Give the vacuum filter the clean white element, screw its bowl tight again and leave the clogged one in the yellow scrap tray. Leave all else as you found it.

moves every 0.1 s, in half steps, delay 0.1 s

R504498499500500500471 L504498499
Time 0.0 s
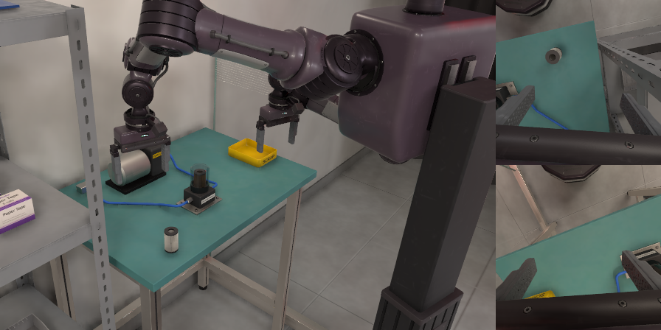C528 R527656570500600500419500441110e606632539 L442646500500600500419500441110e470540440

R503498505504500501500 L512498488
R502496513512500502500 L523496474
R503492515516500501500 L529496467
R504492513514500501500 L528498469
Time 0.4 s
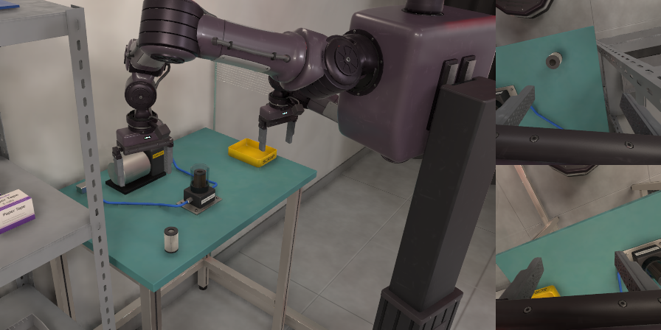C528 R526655572500600506419503441085e607633541 L444646496500600500419500441110e471542436

R504494513512500502500 L526498470e510540459
R503494515512500502500 L524498470e512546460
R501494515514500501500 L526498472e515526466
R503494517516500501500 L528498471e514490480
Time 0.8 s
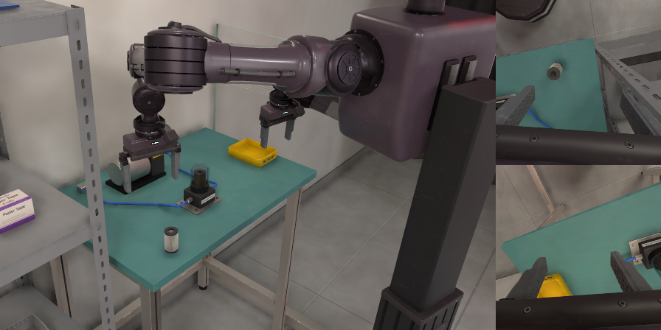C528 R527654575499599516419508442081e610632545 L450646490500600500419500441110e474551426

R503494519516500501500 L531496467e517456487
R504492519518500501500 L533496464
R504490523522500502500 L537498458
R501486529526500503500 L544498449
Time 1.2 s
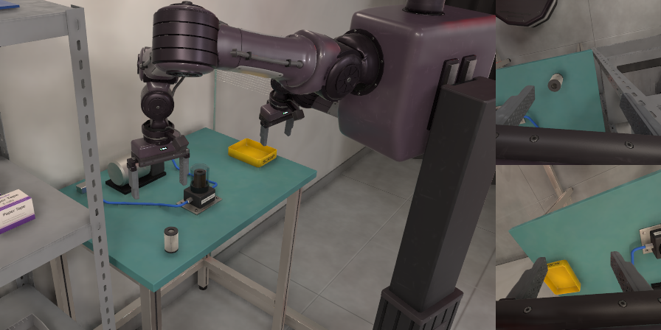C528 R527653579498596529419516444081e612631552 L456646483500600500419500441110e478543422

R502486531530500504500 L550498442
R502486531530500504500 L552498441
R503486527524500503500 L547498446
R503490519518500501500 L537498456
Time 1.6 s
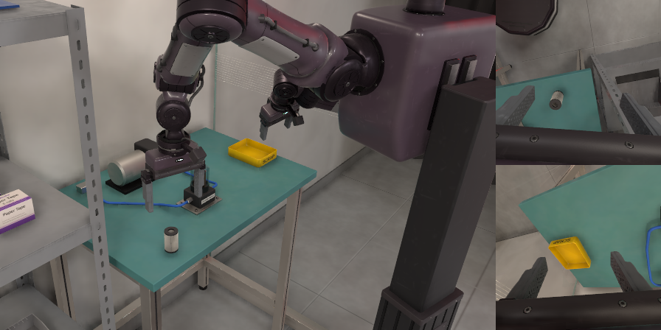C528 R526650586496587550418526449081e616626565 L466646471500600500419500441110e488528419

R502494513512500500500 L526498472
hold
hold
hold
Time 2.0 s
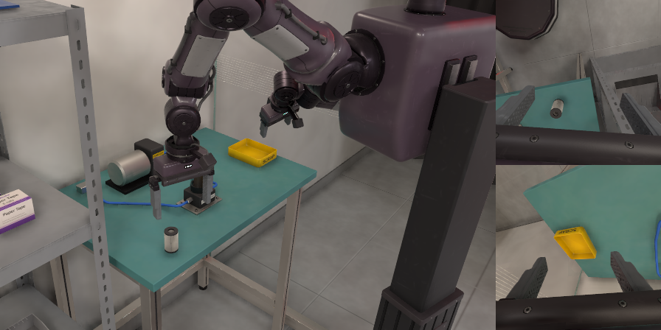C528 R526649588496583556418530451081e616623570 L470646466500600500419500441110e493523418

hold
L504498499
hold
R506496499 L507498497
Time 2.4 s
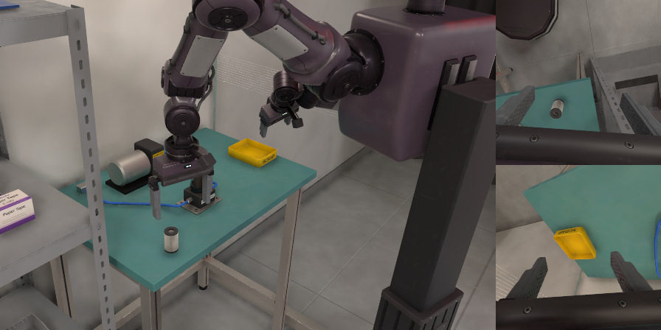C528 R526649588496583556418530450081e616623570 L470646466500600500419500441110e493523418

R506496499 L507496497
R506498499
hold
hold
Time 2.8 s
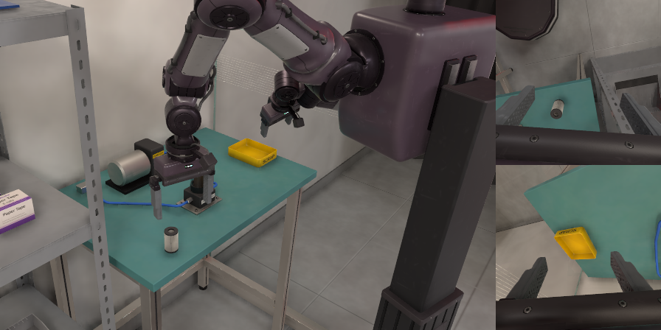C528 R527648588496583556418530451081e617623570 L470645466500600500419500441110e493523418

hold
B502503505
B508510518
B515518534
B521526547
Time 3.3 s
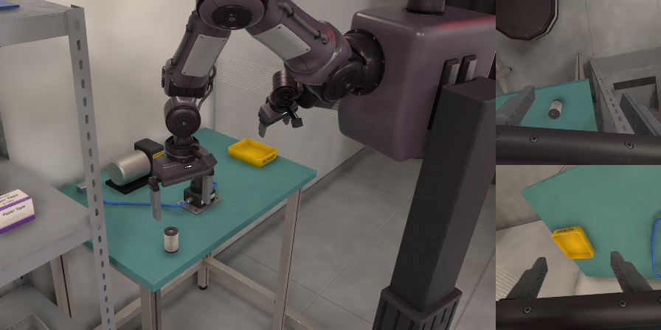C528 R523648587495583556419529449081e612623570 L470645463500600500420500439110e492523415

B525532558
B527536565
B528538568
L507498495 B528537565
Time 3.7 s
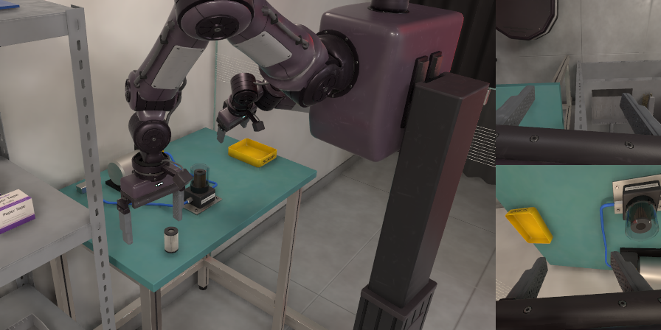C528 R488649573486583554430530435081e579623572 L456645442500600500432500427110e488523399

B525534560
B521528551
B516521539
B510513524
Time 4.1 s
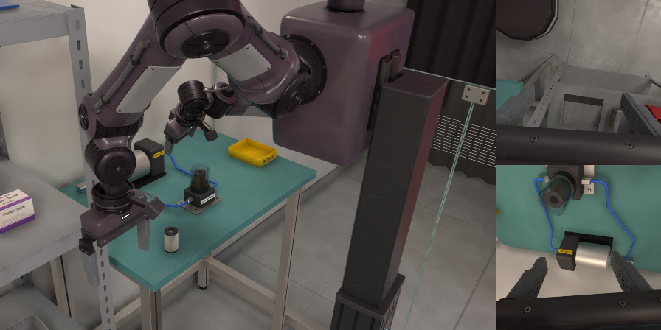C528 R454648550476583551443530424081e545623568 L447646416501600500447501415110e487522380

B504505509
hold
hold
hold
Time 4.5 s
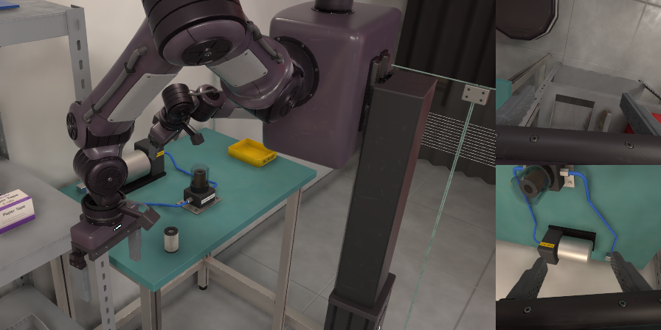C528 R447648545474583549446530421081e537623566 L446645410500600500451500413110e487522376

hold
hold
hold
hold
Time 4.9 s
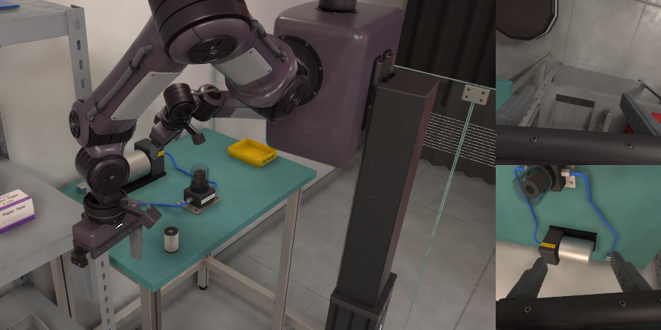C528 R447648545474583549446530421081e536623565 L446646410500600500451500413110e487523376

hold
R506498503
R498496500502498502500
R484492497502496509500
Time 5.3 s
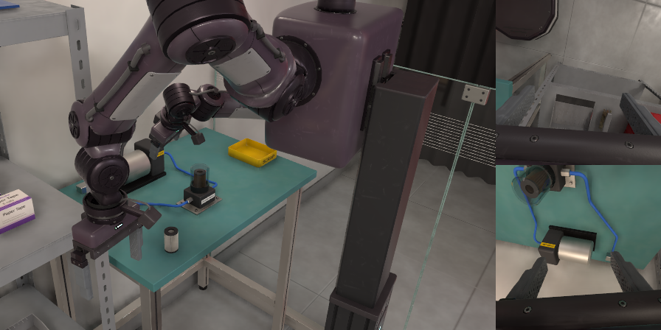C528 R447648545474583549446530421081e537623566 L446645410500600500451500413110e487523376

R468486496503492517500
R457480492504486523500
R447474488505482527500
R441472480504476531500 L504498501
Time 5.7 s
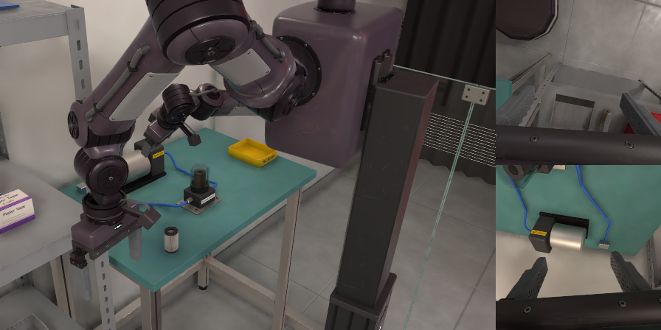C528 R440646544461578549448526418081e534620569 L446646410500600500451500413110e487523376

R438474472500472533500
R444478465496468530500e476458532
R455488461492464523500e474448538
R469502459487460514500e478440543
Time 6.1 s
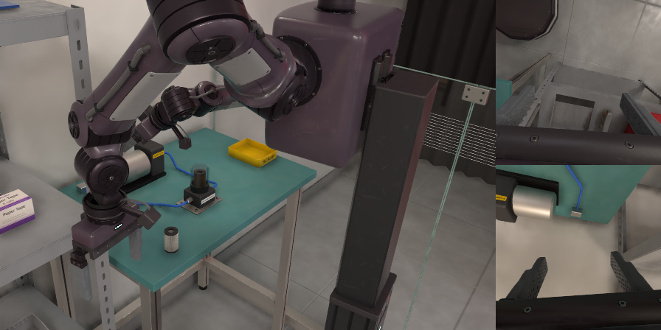C528 R426640538435565539461516409081e529612577 L446646410500600500451500413110e487523376

R488518467485462503500e482434543
R510532481481466492500e488430542
R531544500479474480500e490426541
R551552522480482468500e493424537
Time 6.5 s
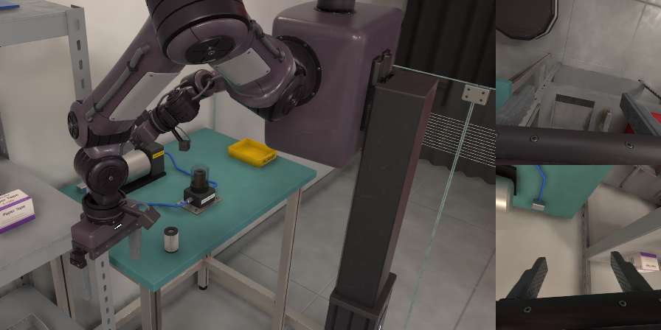C528 R422644531425565513487504401081e525597587 L446646410500600500451500413110e487523376

R569552546482492458500e498424534
R583548565483504452500e503428529
R595538577485516450500e507430526
R600524584489524449500e508434522
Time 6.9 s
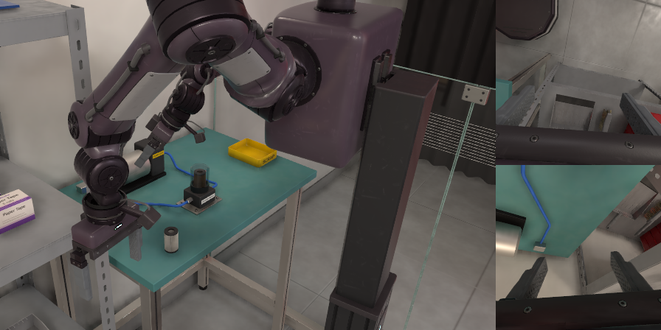C528 R436655539446584498493493401081e525581595 L446646410500600500451500413110e487523376

R600512584493528452500e507438516
R595500577495532454500e506442511
R587492568495532460500e507454507
R575488557498530467500e509464506 Le494504499
